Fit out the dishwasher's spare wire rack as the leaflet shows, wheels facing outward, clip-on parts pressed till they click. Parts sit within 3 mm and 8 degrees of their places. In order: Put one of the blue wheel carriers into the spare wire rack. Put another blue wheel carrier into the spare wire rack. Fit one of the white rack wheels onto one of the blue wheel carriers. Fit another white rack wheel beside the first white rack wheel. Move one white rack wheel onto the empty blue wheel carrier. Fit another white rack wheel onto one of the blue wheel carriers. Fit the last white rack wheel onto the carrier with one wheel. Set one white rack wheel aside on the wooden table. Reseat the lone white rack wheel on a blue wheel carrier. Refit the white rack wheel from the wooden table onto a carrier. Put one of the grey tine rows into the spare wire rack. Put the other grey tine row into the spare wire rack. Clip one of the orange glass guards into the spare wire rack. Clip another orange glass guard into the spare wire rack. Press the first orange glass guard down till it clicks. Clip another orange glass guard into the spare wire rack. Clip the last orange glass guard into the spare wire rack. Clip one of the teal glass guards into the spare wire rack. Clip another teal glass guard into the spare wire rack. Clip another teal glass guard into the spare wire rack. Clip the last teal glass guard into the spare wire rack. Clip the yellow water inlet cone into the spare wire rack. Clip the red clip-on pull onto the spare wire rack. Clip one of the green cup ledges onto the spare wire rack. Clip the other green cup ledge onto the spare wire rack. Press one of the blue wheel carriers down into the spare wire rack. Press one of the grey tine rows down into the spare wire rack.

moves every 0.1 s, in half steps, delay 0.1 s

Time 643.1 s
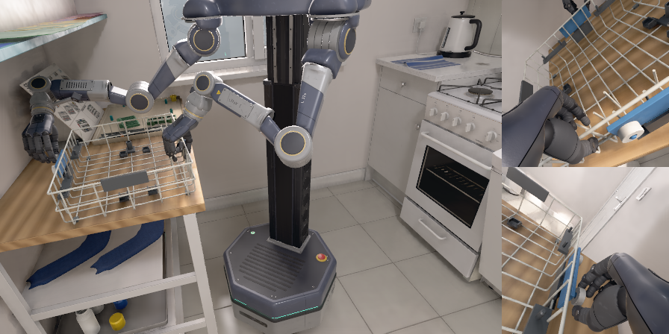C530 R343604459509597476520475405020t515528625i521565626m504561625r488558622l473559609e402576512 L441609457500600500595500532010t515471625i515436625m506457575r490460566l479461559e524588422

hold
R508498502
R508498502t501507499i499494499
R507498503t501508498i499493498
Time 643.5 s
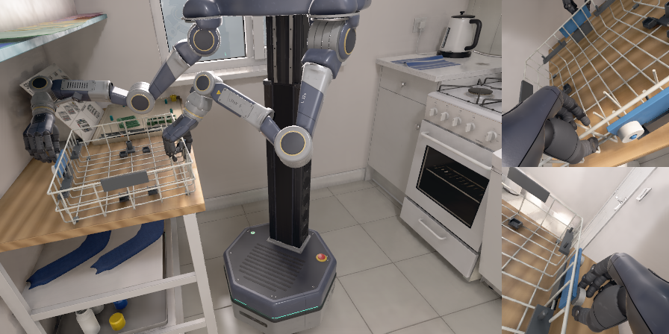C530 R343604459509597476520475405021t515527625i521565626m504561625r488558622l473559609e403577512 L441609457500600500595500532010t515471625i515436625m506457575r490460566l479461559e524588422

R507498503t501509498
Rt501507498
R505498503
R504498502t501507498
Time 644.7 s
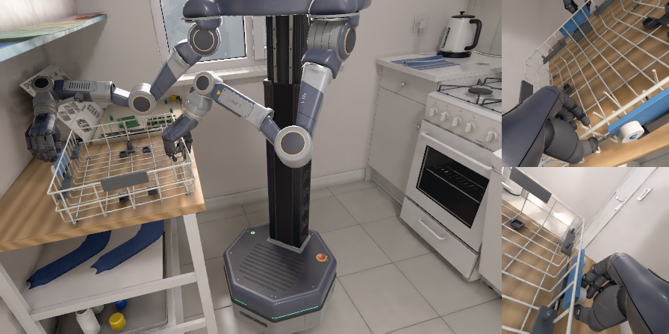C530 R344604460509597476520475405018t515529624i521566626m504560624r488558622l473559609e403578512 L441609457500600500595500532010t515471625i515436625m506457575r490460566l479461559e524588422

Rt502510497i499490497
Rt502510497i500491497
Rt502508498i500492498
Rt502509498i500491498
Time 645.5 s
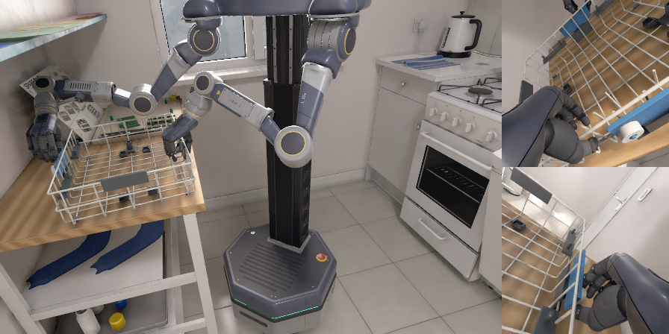C530 R345604460509597476520474405018t515530624i521566626m504560624r488558622l473559609e404579512 L441609457500600500595500532010t515471625i515436625m506457575r490460566l479461559e524588422

R506498501t503507498i499490497m500501500 L500498500
Rt502505499i499491498m500502501 L498498499
R506498501t501505499i500493498
R505498503t501508498i500492498
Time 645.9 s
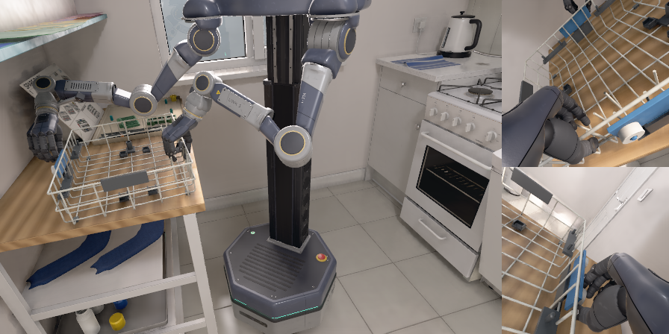C530 R346604460509597476520474405019t515528625i521566626m504560624r488557622l473559609e404579512 L440609457500600500595500532010t515471625i515436625m506457575r490460566l479461559e524588422

Rt501508498
Rt502507499 Lt500498499
Rt502506499
Lt499498499
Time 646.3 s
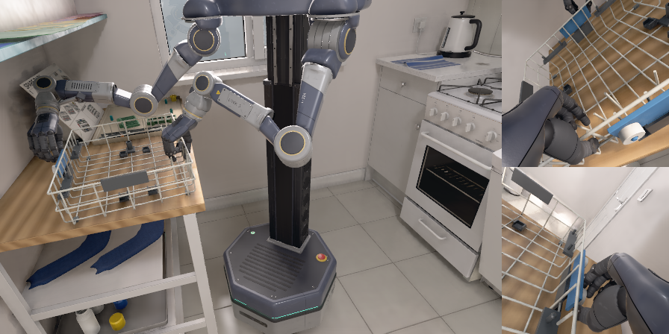C530 R346604460509597476520474405019t515529624i521566626m504561625r488557622l473559609e404580512 L440609457500600500595500532011t515472625i515436625m506457575r490460566l479461559e524588422

hold
Rt501505499i499493498
Rm500501500
R506498501i500494499 L502500501
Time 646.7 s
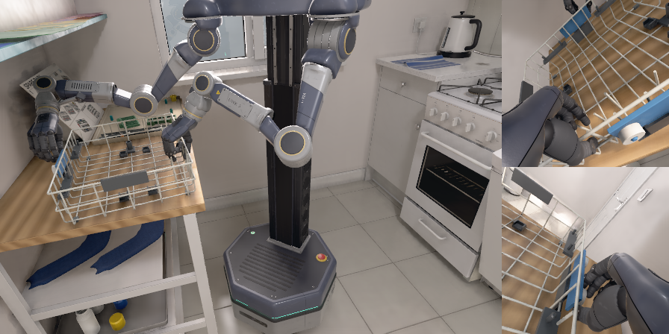C530 R346604460509597476520474405020t515528625i521566626m504561625r488557622l473559609e404580512 L440609457500600500595500532010t515471624i515436625m506457575r490460566l479461559e524588422

R508496502 Lt500498500
Rt502506499i500493499 L500500500
R507498503i500493498 L498498499
R510498503t503505499 Lt500498500
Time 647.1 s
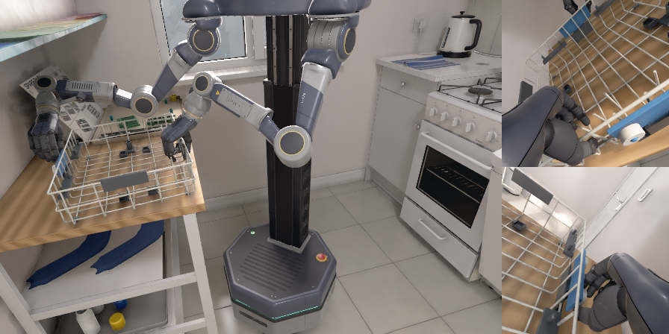C530 R346604460508597476520475405020t514528625i521566627m504562625r488557622l473559609e405580513 L440609457500600500595500532011t515472624i515436625m506457575r490460566l479461559e523588422

R510498503t502504499i500494498
R512498503 L498498499
Rt503505499 Lt501496500
R513498504t504508498i500492498m500499499 L498498499t501495500
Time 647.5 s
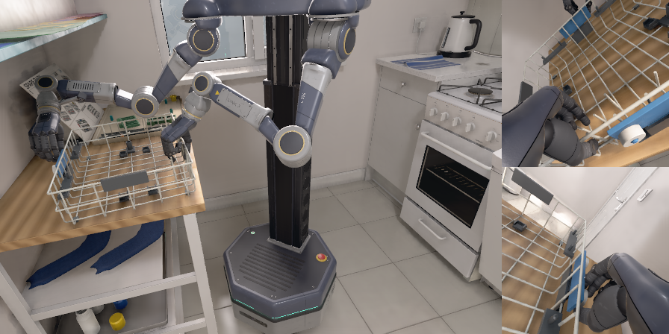C530 R347604460508597476519475405020t513528625i520566626m504562625r488557622l473559609e405581513 L440609457500600500595500532012t514473625i515436625m506457575r490460566l479461559e523588422

R513498504t504510498i501491498 Lt501494500
R513498504t505511498i501490498m500499500 Lt501493499
Rt505512497i501489497m500499500 L499498497t501491499
Rt505510497 Lt502490499
Rt505507498i501490497 Lt502489498
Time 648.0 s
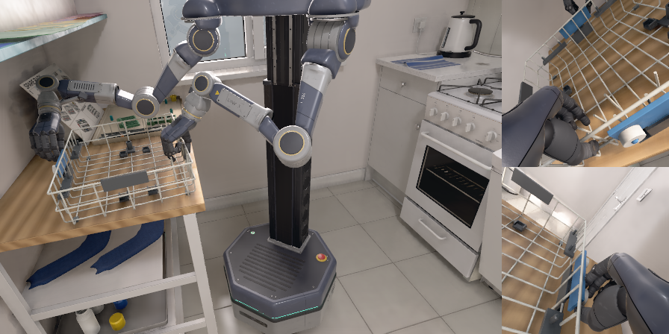C530 R347604461508597476519475405018t513530624i520567626m504560624r488557622l473559609e406581513 L439609457500600500595500532014t514475625i515436625m506457575r490460566l479461559e523588422

Rt505505499i501491498m500501500
Rt505506499 Lt502488498
Rt505510498i501489497m500499500 Lt502488498
R510496503m500499500
R504496500t506510498 L501498498t501489498
R501498498t506509498 Lt501489498
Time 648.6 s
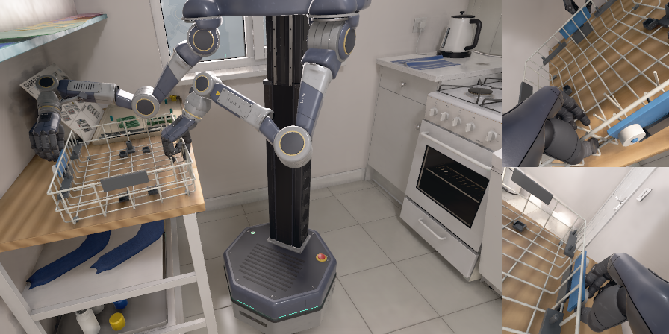C530 R347604461508597476519475405018t513530624i520566626m504560624r488557622l473559609e406581513 L440609457499600500595501532010t515472625i515436625m506457575r490460566l479461559e524588422

R499498497t505508498i501490497 L502498501
R498498499t504507499i500491498 L502498501
R496498498t503507498 L502498501
R495498497t502509498 Lt500495499
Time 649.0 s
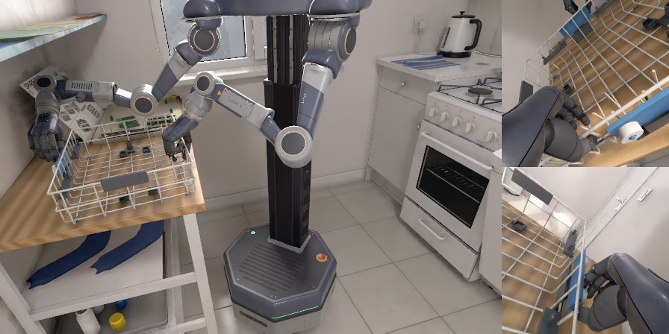C530 R346604460509597476520475405019t516528625i521566626m504560624r488557622l473559609e404580512 L441609458499600500595501532005t516466624i515436625m506457575r490460566l479461559e524588422

R495498497t501507498m500501500 Lt500497499
R496498498i500492498 Lt500498500
R498496499 Lt500499500
R498498499t501509498i500491497 Lt501500500
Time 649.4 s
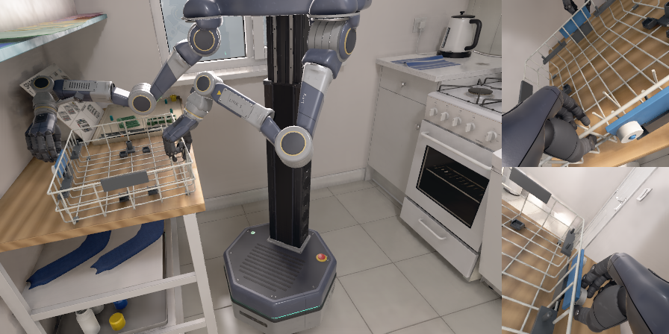C530 R344604460509597476520475405020t516528624i521565626m504561624r488557622l473559609e403578512 L441609458500600500595500532006t515467624i515436625m506457575r490460566l479461559e524588422

R498498499t501512497i499489497m500499500 Lt501500500
R500498500t501514497
Rt502515497i499488497m500498500 Lt500499500
Lt500499500
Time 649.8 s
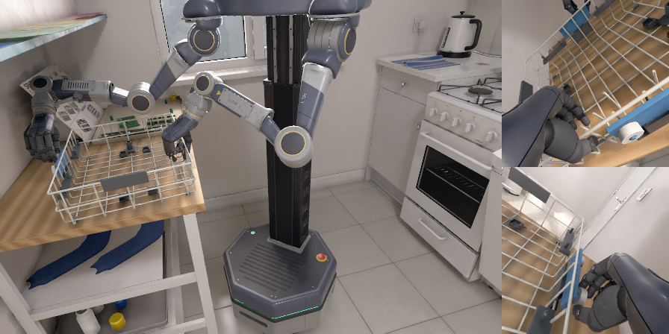C530 R344604459509597476520475405018t515529624i521566626m504560624r488557622l473559609e403577512 L440609457500600500595500532008t515469624i515436625m506457575r490460566l479461559e524588422

Rt503511497i500489497 Lt500499500
Rt502507498i500490497m500501500 Lt500500499
Rt502505499i500491498
Rt501504499i499493498m500502500
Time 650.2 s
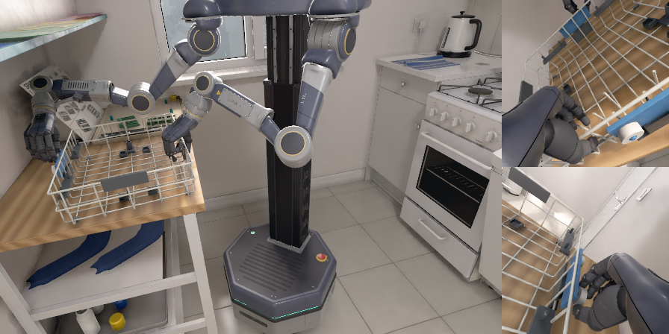C530 R344604460509597476520475405018t515529625i522566626m504559624r488557622l473559609e403577512 L440609457500600500595500532009t515470624i515436625m506457575r490460566l479461559e524588422

R507498503t501504499
R511498505i499495499m500502501 Lt500500501
R511498505i500495499
R512498503t501509498i500493498m500499500 L500498500
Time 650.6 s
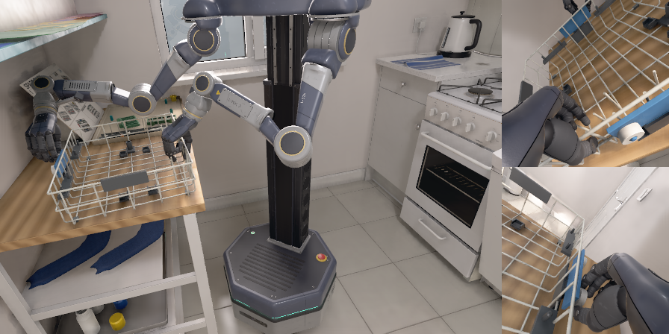C530 R345604460509597476520475405021t515528625i521565626m504561625r488557622l473559609e403578512 L440609457500600500595500532010t515471624i515436625m506457575r490460566l479461559e524588422

R512498503
R510498503t501508498m500499499
R508498502 L499498497t500497499
R510498503 L497498496
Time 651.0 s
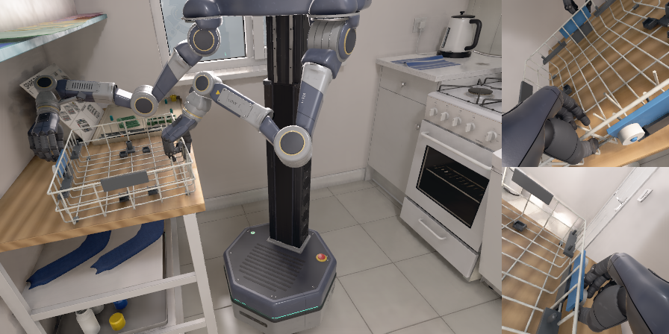C530 R346604460508597476520475405019t514528625i521565626m504560624r488557622l473559609e405580513 L440609457500600500595500532011t515472625i515436625m506457575r490460566l479461559e523588422

R512498503t502510498i500491498
R512498503t503512497i500490497m500499500 L499498497
R512496503 L499498497t500494499
hold
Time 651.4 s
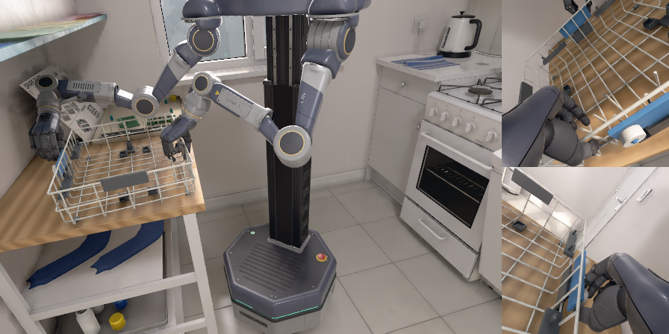C530 R346604461508597476519475405018t513529624i520566626m504560624r488557622l473559609e405581513 L439609457500600500595500532013t515474625i515436625m506457575r490460566l479461559e523588422

R511494501t504510498 Lt501493499
R511492501 Lt501492499
Rt504509498i501490498
R513496502m500501500 Lt500492499
R513498502t504508498i501491498 Lt500491499
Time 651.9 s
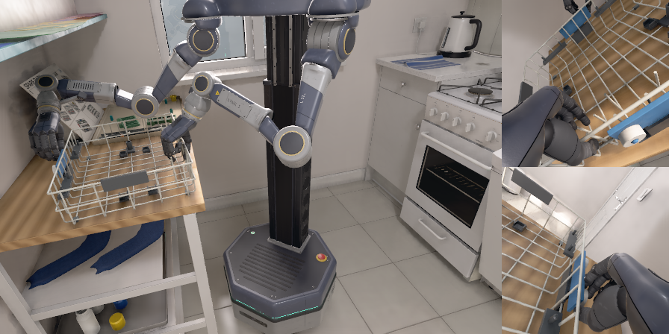C530 R347604461508597476519475405018t513529624i520566626m504559624r488557622l473559609e405581513 L440609457500600500595500532012t515473624i515436625m506457575r490460566l479461559e524588422

R510500503t504506499i501492498
R511502501t504505499i501493498m500501501
R511504501 Lt501491499
R510502503t503505499
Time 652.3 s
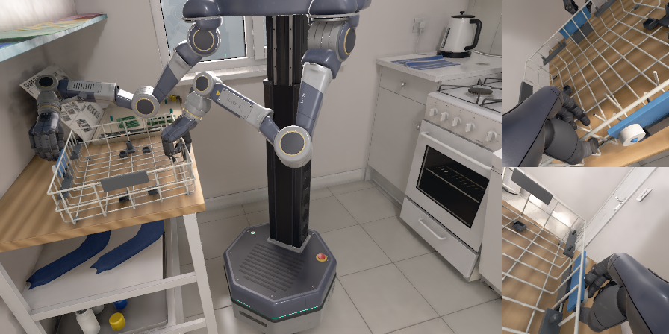C530 R347604461508597476519475405019t513529624i520566626m504561625r488557622l473559609e406581513 L440609457499600500595501532011t515472625i515436625m506457575r490460566l479461559e524588422

R512498503t504505499
R512498499t504506499i501492498
R512498497 Lt500491498
R511498501t504507499
R509498504
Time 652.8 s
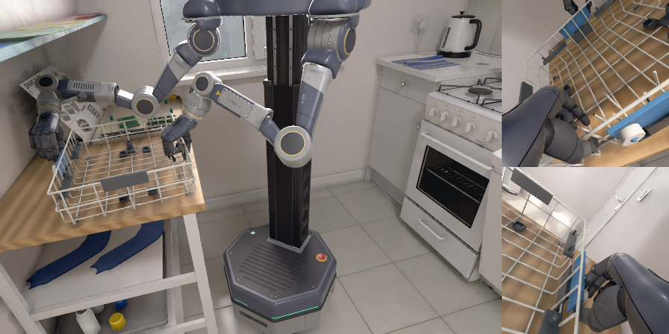C530 R347604460508597476519475405020t513528625i520565626m504561625r488557622l473559609e406581513 L440609457499600500595501532010t515471625i515436625m506457575r490460566l479461559e524588422

R508498506
R510498507
Rt503504499i500493499
R511498501t503503499
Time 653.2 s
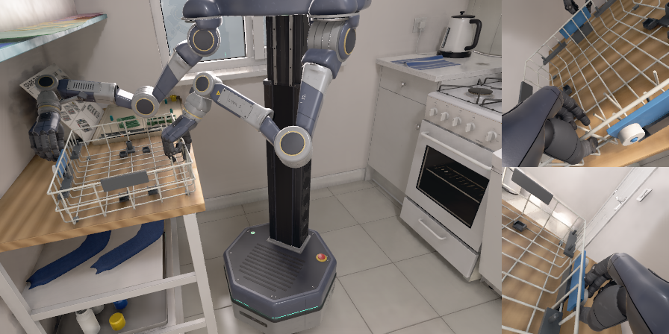C530 R346604461508597476519475405019t514529625i520567626m504561625r488557622l473559609e405581513 L440609457499600500595501532009t515470624i515436625m506457575r490460566l479461559e524588422

R511496501i501493499 Lt501492499
Rt503503500m500501500
R510496503
hold
Rt503503499
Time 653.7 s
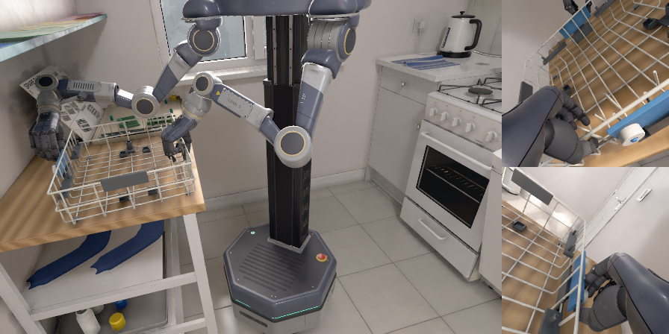C530 R347604461508597476519475405020t513528625i520566627m504562625r488557622l473559609e405581513 L440609457499600500595501532010t515471625i515436625m506457575r490460566l479461559e524588422

Ri501495498
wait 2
R506498501t503507499i501492499m500499500 L499496497
R503500499t504511498i501490498m500498499 L501496498
R501500498t504517495i500486496m500496498 L503498499
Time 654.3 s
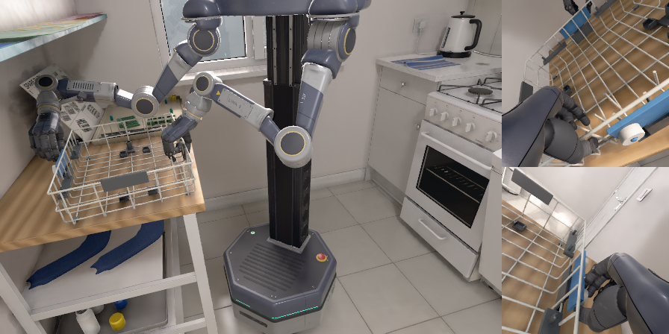C530 R346604461508597476519475405020t514529624i520566626m504562625r488557622l473559609e405581513 L440609457499600500595501532009t515470625i515436625m506457575r490460566l479461559e524588422

R501500498t503514497i500488497m500498499 L503498499t500492498
R499500497t503509497i500490497 L502498501t500494498
R496500498t503507499i500491498m500501501
R496498498t502504499i500492498m500502501 Lt500498499
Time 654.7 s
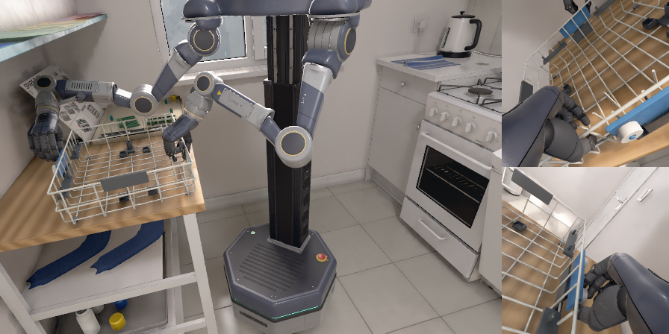C530 R346604460509597476520474405018t515529624i521566626m504559624r488557622l473559609e404579512 L441609458499600500595501532005t515466623i515436625m506457575r490460566l479461559e524588422

R496498498t501502500i500494499m500502501 Lt500499500
R498498499 Lt500501500
R498496499
Ri499496499m500501500 Lt500501500
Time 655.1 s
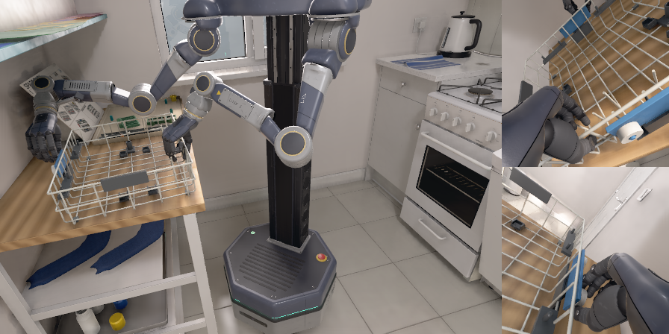C530 R345604460509597476520474405021t515527625i522565626m504561625r488557622l473559609e403578512 L440609458500600500595500532006t515468624i515436625m506457575r490460566l479461559e524588422

hold
hold
Rt500502499i500498499 Lt500500501
Rt500501500i501500500
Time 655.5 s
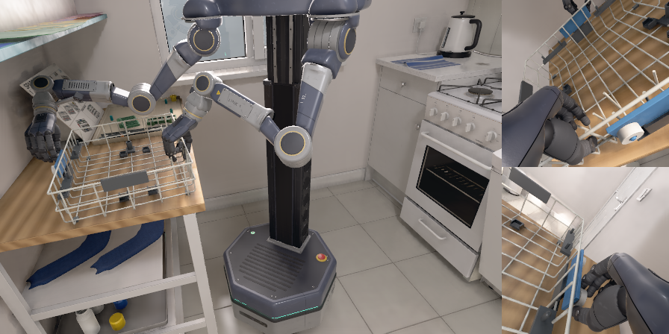C530 R344604460509597476520475405021t515527625i521565626m504562625r488557622l473559609e403578512 L440609458500600500595500532008t515469624i515436625m506457575r490460566l479461559e524588422

Rt500498500i500501500m500501500r500502500l500502500 Lt501500500
Rt500497500i500503500m500503500r500503500l500503500 Lt501500500
Rt500496500i500504500m500504500r500505500l500505500
Rt500493499i500508499m500508500r500512500l499512500
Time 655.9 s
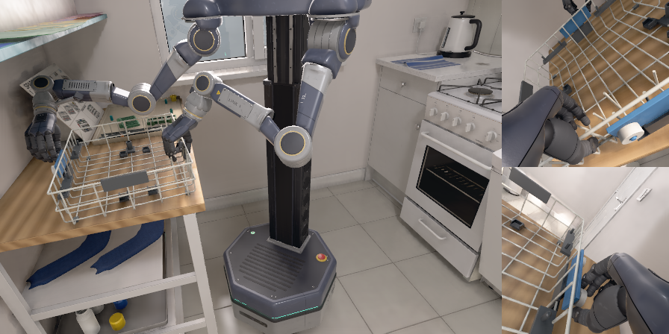C530 R344604460509597476520475405026t515525625i521568626m504564625r488559622l473561609e403578512 L440609457500600500595500532010t515471624i515436625m506457575r490460566l479461559e524588422

Rt500496499i500506499m500508500r500513500l499513500 Lt500499500
Ri500503499l500510500
Rt500501500i500499500l501504500
hold
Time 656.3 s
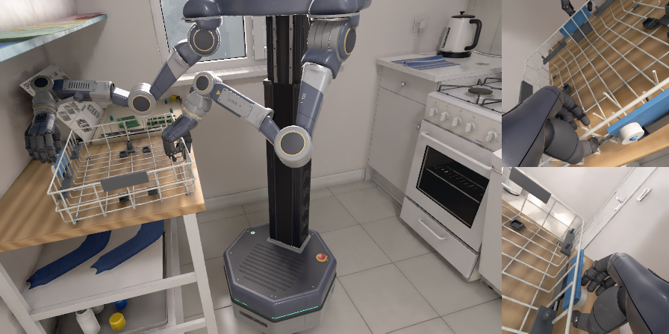C530 R344604460509597476520475405037t515520624i521574625m504572625r488572622l472575609e403578512 L440609457500600500595500532010t515471625i515436625m506457575r490460566l479461559e524588422

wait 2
R501498498500498500500
R499498497502496501500 Lt499498499
R495498496506492501500
R492498494506488501500
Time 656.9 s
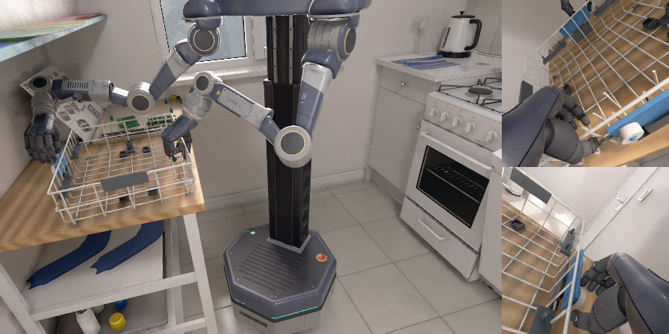C530 R344604459509597476521475406036t515521624i521572626m504573625r488573622l473575609e402577512 L440609457500600500595500532010t515471625i515436625m506457575r490460566l479461559e524588422

R490496493506488501500 Lt500499500
R491496496508490502500
R493496497508490502500
R496496498504492500500
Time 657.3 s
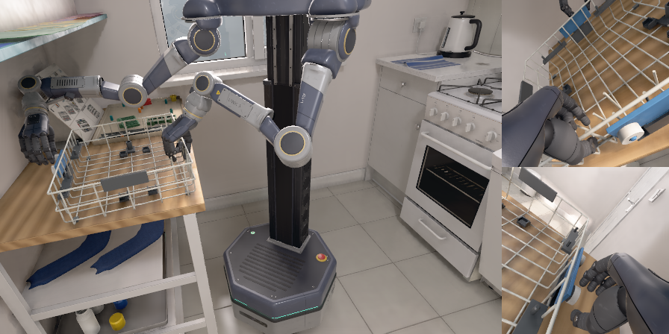C530 R341604458510598483529480406036t515521624i521572626m504573625r488573622l473575609e397569509 L440609457500600500595500532009t515470624i515436625m506457575r490460566l479461559e524588422

R501496498502496501500
hold
hold
Lt501500500
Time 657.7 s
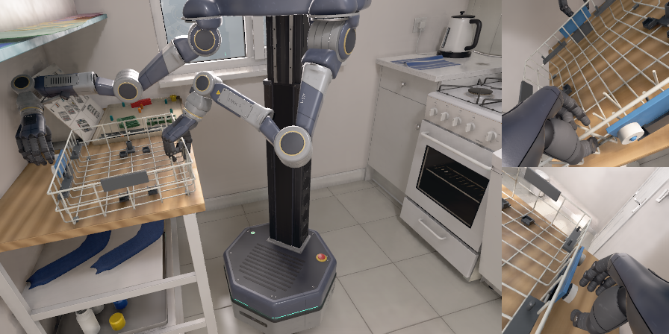C530 R340604458511598485533483407036t515521624i521572626m504573625r488573622l473575609e396565508 L440609457500600500595500532009t515470624i515436625m506457575r490460566l479461559e524588422

R502498501
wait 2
Rt500499500i499502500m500499500 Lt500499500
Rt500492502i498510502m500491496r500495498l500499500
Rt500481501i497522501m501479480r501481487l503485496
